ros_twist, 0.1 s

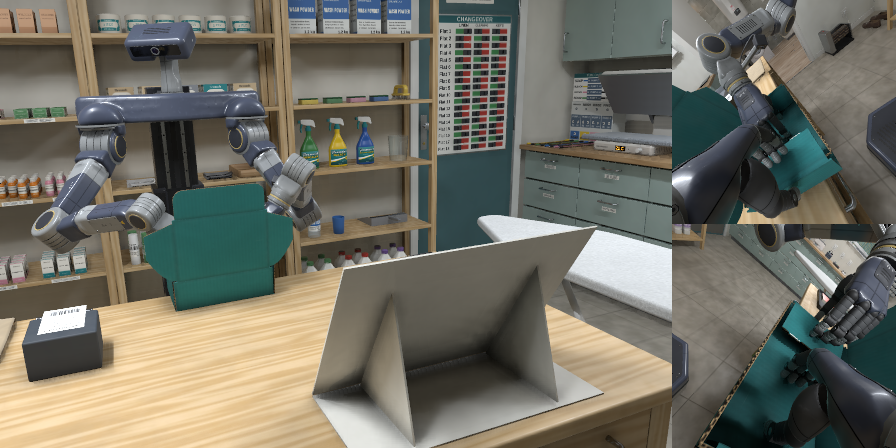R 481 -20 877, 1 1 -100, 0 100 1, 62, tips 15 7 124, 21 84 125, 4 84 125, -13 85 122, -27 87 109. L 480 119 938, 1 0 -100, -2 100 0, 46, tips 15 -19 124, 21 -83 125, 4 -77 124, -12 -76 122, -27 -78 110. Base. Camera 1774 -190 1347, -90 36 -25, 38 92 -3

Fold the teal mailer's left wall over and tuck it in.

right_twist: {linear: {x: 0.000, y: 0.000, z: 0.000}, angular: {x: 0.00, y: 0.00, z: 0.00}}
right_gripper: {position: 0.060}
right_thumb: {thumb_x: 0.000, thumb_y: 0.000, thumb_z: 0.000}
right_index: {index_x: 0.000, index_y: 0.000, index_z: 0.000}
right_middle: {middle_x: 0.000, middle_y: 0.000, middle_z: 0.000}
right_ring: {ring_x: 0.000, ring_y: 0.000, ring_z: 0.000}
right_little: {little_x: 0.000, little_y: 0.000, little_z: 0.000}
left_twist: {linear: {x: -0.001, y: -0.012, z: -0.059}, angular: {x: -0.28, y: 0.00, z: 0.00}}
left_gripper: {position: 0.056}
left_thumb: {thumb_x: -0.001, thumb_y: -0.010, thumb_z: 0.001}
left_index: {index_x: 0.000, index_y: 0.052, index_z: 0.005}
left_middle: {middle_x: 0.000, middle_y: 0.000, middle_z: 0.000}
left_ring: {ring_x: 0.000, ring_y: 0.000, ring_z: 0.000}
left_little: {little_x: 0.000, little_y: 0.000, little_z: 0.000}
cmd_vel: {linear: {x: 0.000, y: 0.000}, angular: {z: 0.00}}
